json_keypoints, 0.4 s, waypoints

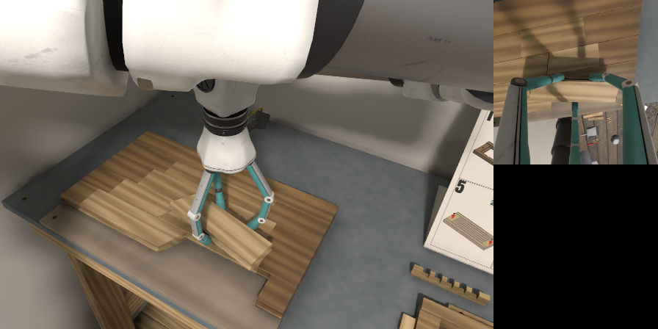R 336 -294 70, 1 0 -100, -89 -45 -1, 64, tips 0 -34 199, 30 20 200, -41 22 200. Base. Camera -84 -363 563, 76 7 -65, 12 -99 3
{"arm": {"points": [335.0, -293.6, 189.8, 373.7, -274.9, 70.1, 298.4, -313.0, 69.5], "thumb": [0.0, -33.9, 199.0], "index": [29.6, 20.4, 199.5], "middle": [-40.6, 21.5, 200.5]}, "base": [0.0, 0.0, 0.000]}

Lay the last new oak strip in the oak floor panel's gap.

{"arm": {"points": [272.5, -273.9, 179.9, 300.2, -253.1, 59.9, 244.4, -294.5, 59.9], "thumb": [0.0, -28.3, 198.1], "index": [16.4, 20.3, 197.2], "middle": [-20.0, 11.0, 197.1]}, "base": [0.0, 0.1, 0.000]}
